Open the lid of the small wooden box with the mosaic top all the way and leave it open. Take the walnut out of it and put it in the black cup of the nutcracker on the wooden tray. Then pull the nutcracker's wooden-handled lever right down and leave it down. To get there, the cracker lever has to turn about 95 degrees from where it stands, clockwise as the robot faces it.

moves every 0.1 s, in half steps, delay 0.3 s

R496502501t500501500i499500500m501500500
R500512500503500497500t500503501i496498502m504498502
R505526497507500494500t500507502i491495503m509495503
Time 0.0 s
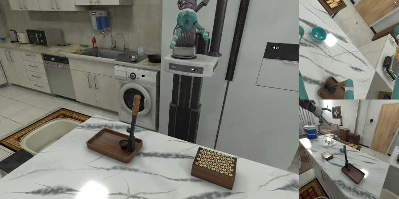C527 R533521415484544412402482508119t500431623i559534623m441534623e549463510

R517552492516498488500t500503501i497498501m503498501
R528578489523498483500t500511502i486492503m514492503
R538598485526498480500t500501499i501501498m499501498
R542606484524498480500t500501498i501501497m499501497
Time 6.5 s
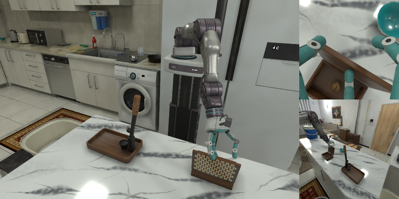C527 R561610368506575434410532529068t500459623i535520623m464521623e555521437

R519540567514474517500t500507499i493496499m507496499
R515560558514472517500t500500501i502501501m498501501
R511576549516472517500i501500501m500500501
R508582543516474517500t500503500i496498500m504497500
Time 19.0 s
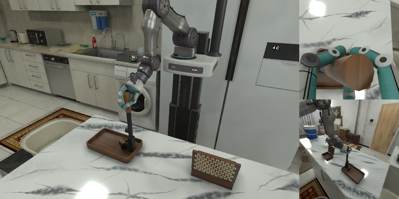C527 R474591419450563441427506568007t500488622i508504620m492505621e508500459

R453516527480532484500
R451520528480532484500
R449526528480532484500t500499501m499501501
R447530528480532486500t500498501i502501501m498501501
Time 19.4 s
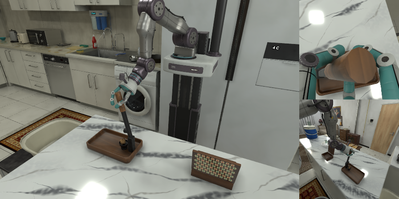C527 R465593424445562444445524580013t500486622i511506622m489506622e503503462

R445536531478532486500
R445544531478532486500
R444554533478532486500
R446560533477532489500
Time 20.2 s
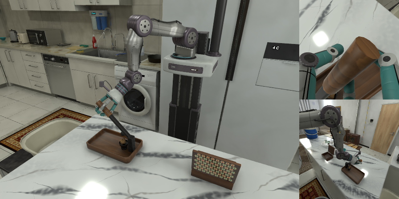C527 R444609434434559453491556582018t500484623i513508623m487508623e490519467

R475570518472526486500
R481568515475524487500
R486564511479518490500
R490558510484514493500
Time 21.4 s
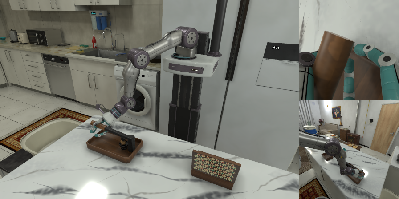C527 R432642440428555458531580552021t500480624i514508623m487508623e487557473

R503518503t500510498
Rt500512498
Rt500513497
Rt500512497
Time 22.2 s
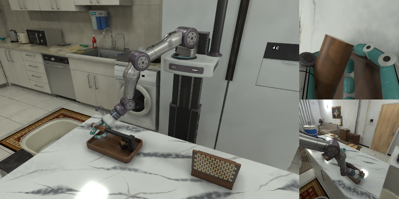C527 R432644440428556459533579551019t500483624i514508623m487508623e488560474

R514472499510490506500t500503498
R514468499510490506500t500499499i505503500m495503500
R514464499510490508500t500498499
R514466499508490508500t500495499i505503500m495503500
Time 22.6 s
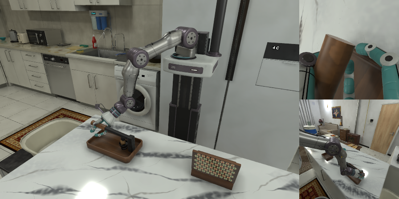C527 R432640441429557459530578555023t500483623i516509623m484509623e487556473

R515470501506492507500t500495500
R515476503505494505500t500492500i505503500m495503500
R513482505t500493500
R512488506t500493501i505503500m495503500
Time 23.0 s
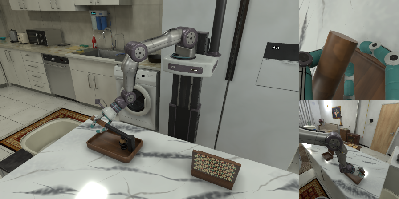C527 R434633441429556458523575562033t500478622i521512623m479512623e486548472

R512490506
R516490509t500495501i505503500m495503500
R521486512
R533474519500500498500t500494500i505503500m495503500
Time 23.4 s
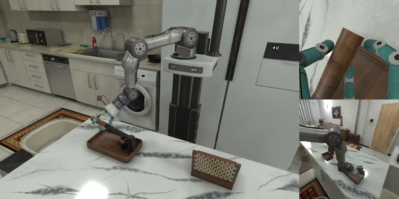C527 R437630442429556458521574564047t500470623i526515623m474515623e485544471

R545454529501500496500
R553438533504500491500t500494500i505503500m495503500
R553428533507500486500
R545432529509500486500t500494500i506503500m494503500
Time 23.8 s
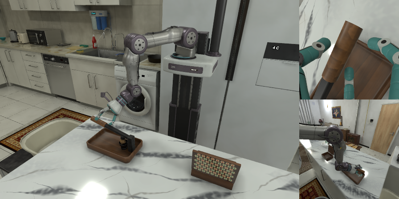C527 R442625444429557458521574564058t500464623i531518623m469518623e485539471

R536446523508500488500
R522466514506500490500
R510486506
hold
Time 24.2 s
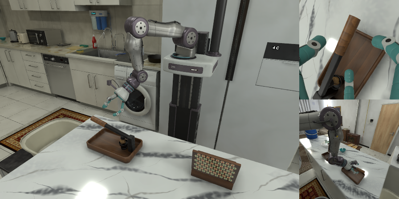C527 R452611451434564461527569567070t500458623i536521623m464521623e487521472

hold
hold
hold
R502502502
hold
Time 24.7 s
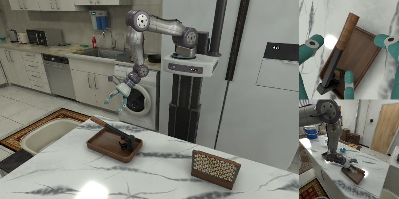C527 R454608452436567462529567568074t500456623i538522623m462522623e488515473

hold
R500504500
hold
hold
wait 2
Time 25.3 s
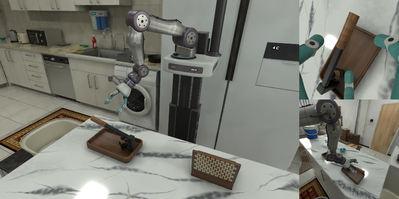C527 R454608452437567462529567568074t500456623i538522623m462522623e488515472

hold
hold
hold
hold
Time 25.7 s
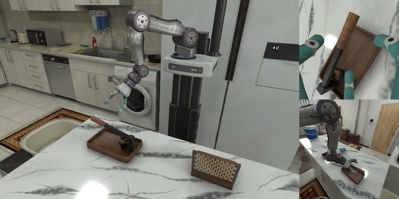C527 R454608452437567462529567568074t500456623i538522623m462522623e488515472

hold
hold
hold
hold
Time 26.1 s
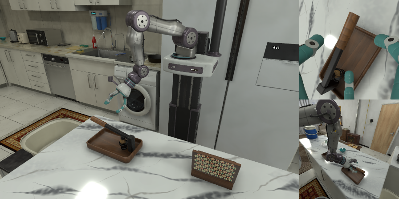C527 R454608452437567462529567568074t500456623i538522623m462522623e488515472

done
